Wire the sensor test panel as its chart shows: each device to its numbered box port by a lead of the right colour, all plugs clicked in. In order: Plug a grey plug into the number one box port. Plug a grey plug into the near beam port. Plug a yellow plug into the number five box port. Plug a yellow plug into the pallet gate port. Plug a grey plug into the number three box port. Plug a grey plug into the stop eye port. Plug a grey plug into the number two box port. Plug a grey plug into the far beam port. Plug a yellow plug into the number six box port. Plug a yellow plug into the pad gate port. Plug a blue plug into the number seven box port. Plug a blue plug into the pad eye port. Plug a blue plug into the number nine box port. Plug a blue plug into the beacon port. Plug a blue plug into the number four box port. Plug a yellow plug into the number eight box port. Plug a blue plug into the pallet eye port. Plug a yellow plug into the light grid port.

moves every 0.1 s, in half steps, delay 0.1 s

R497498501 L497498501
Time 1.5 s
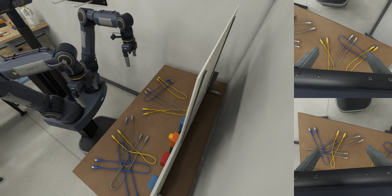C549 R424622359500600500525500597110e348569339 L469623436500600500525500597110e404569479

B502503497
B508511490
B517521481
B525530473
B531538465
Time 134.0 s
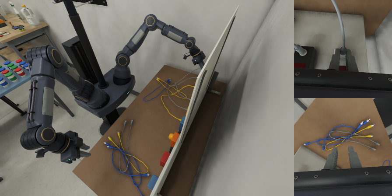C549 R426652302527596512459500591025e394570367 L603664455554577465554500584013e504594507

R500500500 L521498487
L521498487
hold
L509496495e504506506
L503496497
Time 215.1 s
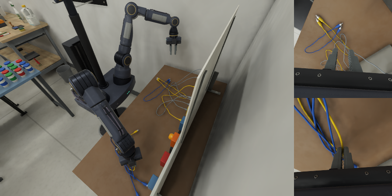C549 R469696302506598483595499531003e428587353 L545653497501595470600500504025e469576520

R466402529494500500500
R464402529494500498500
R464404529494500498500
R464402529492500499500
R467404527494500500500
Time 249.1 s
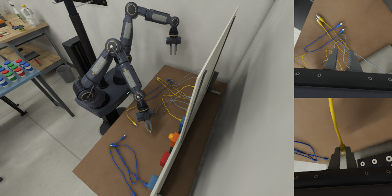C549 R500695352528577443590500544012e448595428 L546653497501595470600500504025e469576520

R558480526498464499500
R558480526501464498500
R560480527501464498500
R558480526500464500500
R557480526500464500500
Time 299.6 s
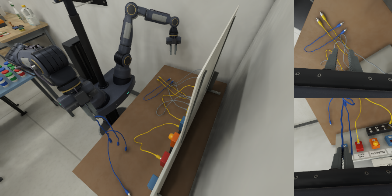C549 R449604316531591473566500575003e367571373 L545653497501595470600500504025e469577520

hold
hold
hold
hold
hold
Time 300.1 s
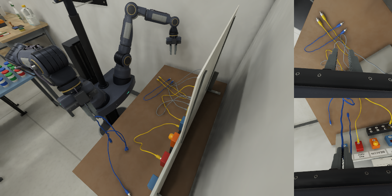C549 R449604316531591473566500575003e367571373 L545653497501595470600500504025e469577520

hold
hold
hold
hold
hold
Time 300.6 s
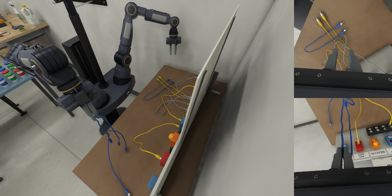C549 R449604316531591473566500575003e367571373 L545653497501595470600500504025e469577520

hold
hold
hold
hold
hold
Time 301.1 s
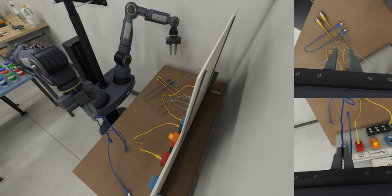C549 R449604316531591473566500575003e367571373 L545653497501595470600500504025e469577520

hold
hold
hold
hold
hold
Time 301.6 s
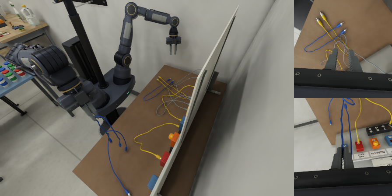C549 R449604316531591473566500575003e367571373 L545653497501595470600500504025e469577520

hold
hold
hold
hold
hold
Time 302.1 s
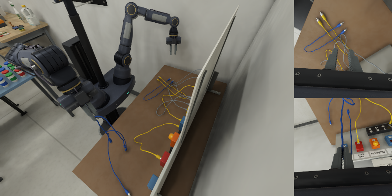C549 R449604316531591473566500575003e367571373 L545653497501595470600500504025e469577520

hold
hold
hold
hold
hold
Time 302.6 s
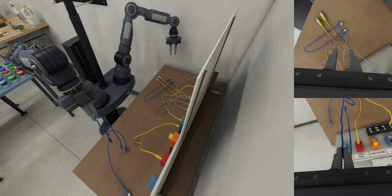C549 R449604316531591473566500575003e367571373 L545653497501595470600500504025e469577520

hold
hold
hold
hold
hold
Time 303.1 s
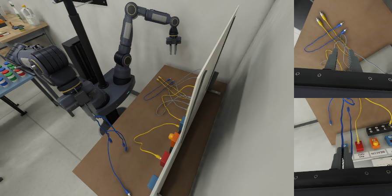C549 R449604316531591473566500575003e367571373 L545653497501595470600500504025e469577520

hold
hold
hold
hold
hold
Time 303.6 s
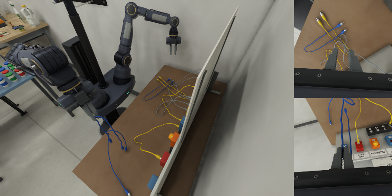C549 R449604316531591473566500575003e367571373 L545653497501595470600500504025e469577520

hold
hold
hold
hold
hold
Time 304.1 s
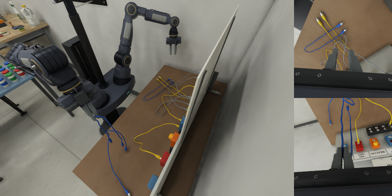C549 R449604316531591473566500575003e367571373 L545653497501595470600500504025e469577520

hold
hold
hold
hold
hold
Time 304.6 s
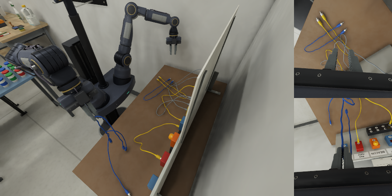C549 R449604316531591473566500575003e367571373 L545653497501595470600500504025e469577520

hold
hold
hold
hold
hold
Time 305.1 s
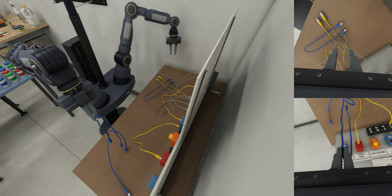C549 R449604316531591473566500575003e367571373 L545653497501595470600500504025e469577520

hold
hold
hold
hold
hold
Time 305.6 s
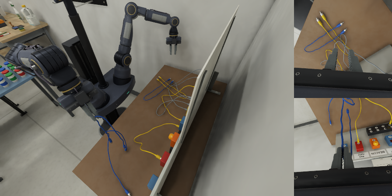C549 R449604316531591473566500575003e367571373 L545653497501595470600500504025e469577520

hold
hold
hold
hold
hold
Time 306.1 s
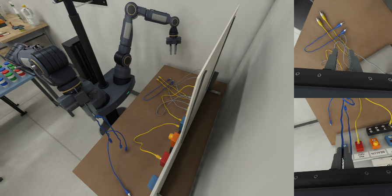C549 R449604316531591473566500575003e367571373 L545653497501595470600500504025e469577520

hold
hold
hold
hold
hold
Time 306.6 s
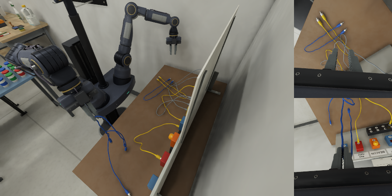C549 R449604316531591473566500575003e367571373 L545653497501595470600500504025e469577520

hold
hold
hold
hold
hold
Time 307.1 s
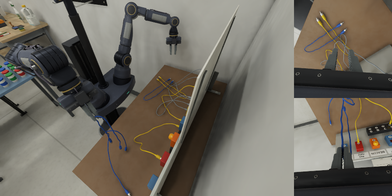C549 R449604316531591473566500575003e367571373 L545653497501595470600500504025e469577520

hold
R497496501
R496480498
R496460498
R497440497
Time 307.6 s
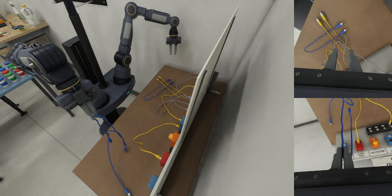C549 R448598315531591474566499575003e369570373 L545653497501595470600500504025e469577520

R495428496
R495420496
R495422496
R495420496499500502500
R495426496
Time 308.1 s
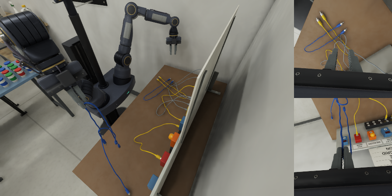C549 R448577314531591474565500576003e381568373 L545653497501595470600500504025e469577520

R495440496500500500500
R494462498
R496518498
R496562498
R496520500
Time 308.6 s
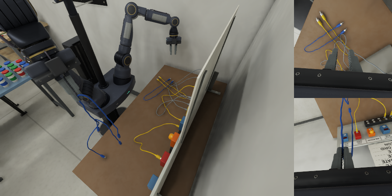C549 R448577313530592473565500576003e382568373 L545653497501595470600500503025e469577520

R496448500
R499474502
R499546502
R496530500
R496456500
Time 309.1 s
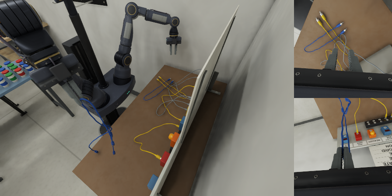C549 R447576313531591474565500576003e382568373 L545652497501595470600500504025e469577520

R499436502e568496502
R501468503
hold
R494498500
hold
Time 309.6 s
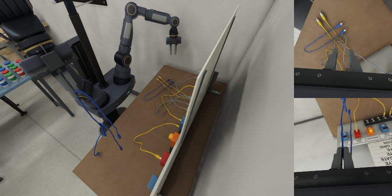C549 R447569313531591473565500576003e391567373 L545652497501595470600500504025e469576520

hold
hold
hold
hold
hold
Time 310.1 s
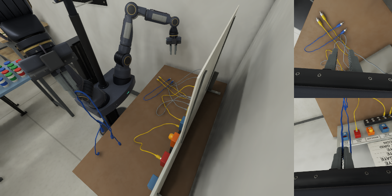C549 R447569313531591473565500576003e391567373 L545653497501595470600500504025e469576520

hold
hold
hold
hold
hold
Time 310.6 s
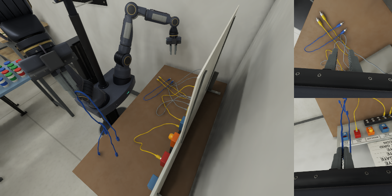C549 R448569313531591474565500576003e391567373 L545653497501595470600500504025e469576520

hold
hold
hold
hold
hold
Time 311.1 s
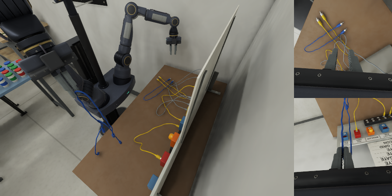C549 R448569313531591474565500576003e391567373 L545653497501595470600500504025e469576520

hold
hold
hold
hold
hold
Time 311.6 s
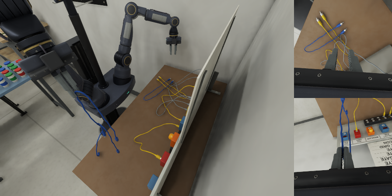C549 R448569313531591474565500576003e391567373 L545653497501595470600500504025e469576520

hold
hold
hold
hold
hold
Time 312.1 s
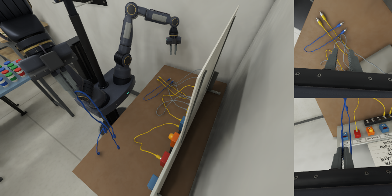C549 R448569313531591474565500576003e391567373 L545653497501595470600500504025e469576520

hold
hold
hold
hold
hold
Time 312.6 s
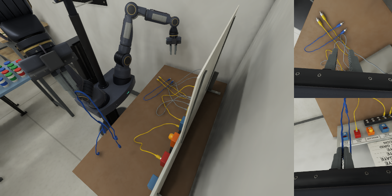C549 R448569313531591474565500576003e391567373 L545653497501595470600500504025e469576520

hold
hold
hold
hold
hold
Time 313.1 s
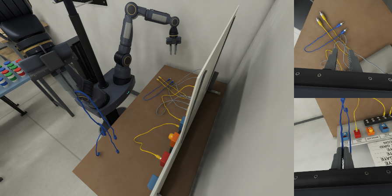C549 R448569313531591474565500576003e391567373 L545653497501595470600500504025e469576520

hold
hold
hold
hold
hold
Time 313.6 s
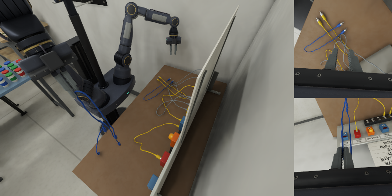C549 R448569313531591474565500576003e391567373 L545653497501595470600500504025e469576520

hold
hold
hold
hold
hold
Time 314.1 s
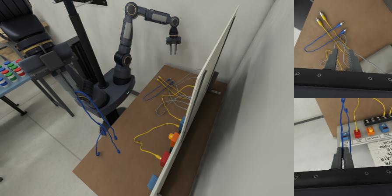C549 R448569313531591474565500576003e391567373 L545653497501595470600500504025e469576520

hold
hold
hold
hold
hold
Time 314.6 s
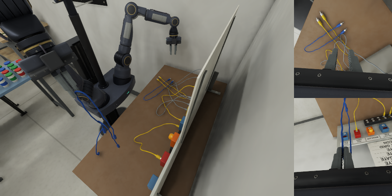C549 R448569313531591474565500576003e391567373 L545653497501595470600500504025e469576520

hold
hold
hold
hold
hold
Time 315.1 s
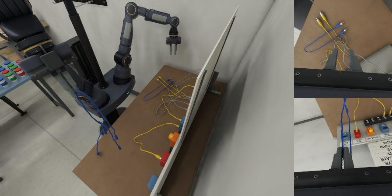C549 R448569313531591474565500576003e391567373 L545653497501595470600500504025e469576520

hold
hold
hold
hold
hold
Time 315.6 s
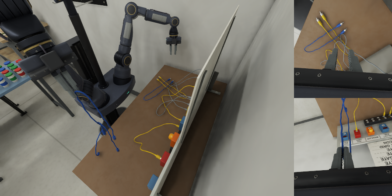C549 R448569313531591474565500576003e391567373 L545653497501595470600500504025e469576520

hold
hold
hold
hold
hold
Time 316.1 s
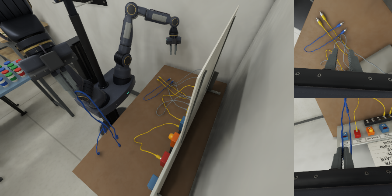C549 R448569313531591474565500576003e391567373 L545653497501595470600500504025e469576520

hold
hold
hold
hold
hold
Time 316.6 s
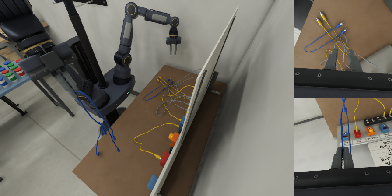C549 R448569313531591474565500576003e391567373 L545653497501595470600500504025e469576520

hold
hold
hold
hold
hold
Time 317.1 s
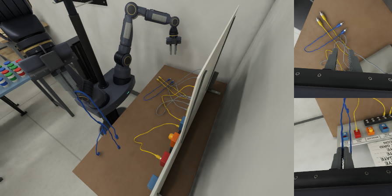C549 R448569313531591474565500576003e391567373 L545653497501595470600500504025e469576520

hold
hold
hold
hold
hold
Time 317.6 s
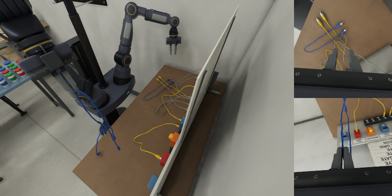C549 R448569313531591474565500576003e391567373 L545653497501595470600500504025e469576520

hold
hold
hold
hold
hold
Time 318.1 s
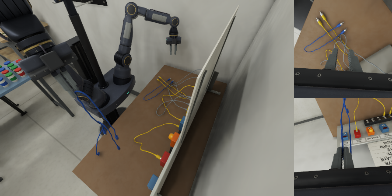C549 R448569313531591474565500576003e391567373 L545653497501595470600500504025e469576520

hold
hold
hold
hold
hold
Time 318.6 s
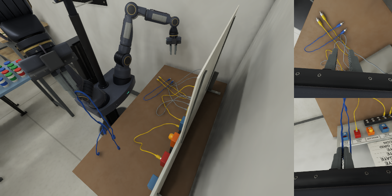C549 R448569313531591474565500576003e391567373 L545653497501595470600500504025e469576520

hold
hold
hold
hold
hold
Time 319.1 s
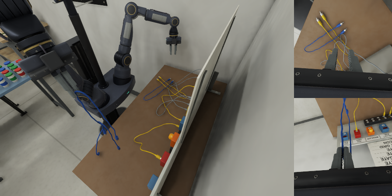C549 R448569313531591474565500576003e391567373 L545653497501595470600500504025e469576520

hold
hold
hold
hold
hold
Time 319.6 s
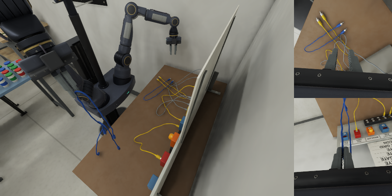C549 R448569313531591474565500576003e391567373 L545653497501595470600500504025e469576520

hold
hold
hold
hold
hold
